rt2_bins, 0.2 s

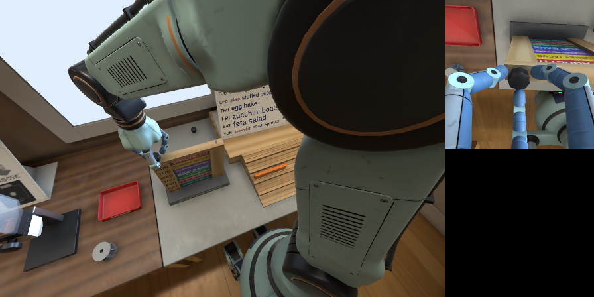R 363 242 274, 1 0 -100, -54 -84 0, 36, tips 0 -26 146, 22 12 146, -23 12 146. Base. Camera 39 179 692, 52 -25 -82, -43 -90 0

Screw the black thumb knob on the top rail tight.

0 128 128 128 128 128 207 188 128 128 128 128 128 128 128 128 128 128 128 128
